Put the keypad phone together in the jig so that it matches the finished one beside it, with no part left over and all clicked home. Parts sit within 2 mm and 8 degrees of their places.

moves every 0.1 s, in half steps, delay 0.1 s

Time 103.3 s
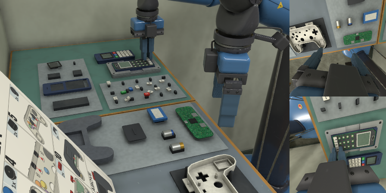C531 R502602490500600500405500469009e576550519 L539582384500600500508500600094e607546418

hold
R500502500500500500515
R500500500500500500505
hold
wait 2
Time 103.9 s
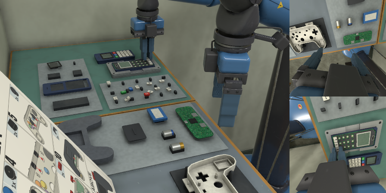C531 R502602490500600500405500469014e576550519 L539582384500600500508500600094e607546418

hold
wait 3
R500492498
R496480493
R492480481500508500500
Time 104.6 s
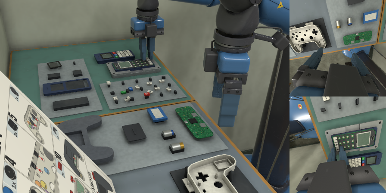C531 R502601490500600500405500469014e576550519 L539582384500600500508500600094e607546419

R489490470500520500505
R488498466500528500500
R486500464500530500500
R486500462500532500500
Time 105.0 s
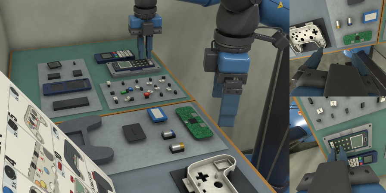C531 R499599483500600501401500485014e570551517 L539582384500600500508500600094e607546419

R488500464498532500497
R488500464498532500500
R488498464500532500500
R488498464500530500500
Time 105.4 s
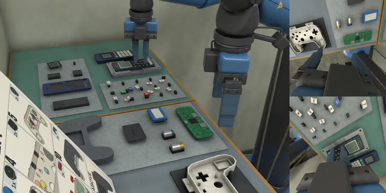C531 R497599475500600500401500510019e565551514 L539582384500600500508500600094e607546419

R488500464500530500500
R488500464500530500500
R486498464498532500500
R486500464498532500500
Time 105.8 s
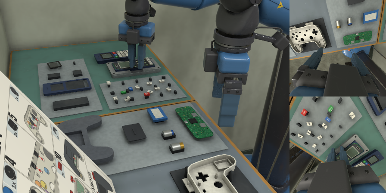C531 R494599467500600501406500533016e559551510 L539582384500600500508500600094e607546419

R488500464500530500500
R488500464500530500500
R488500466500532500500
R486498466498532500500
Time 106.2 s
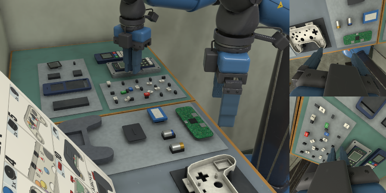C531 R491599458500600501417500555016e554550506 L539582384500600500508500600094e607546419

R486498464498530500500
R488498464500530500500
R486498464500532500500
R486498464500532500500
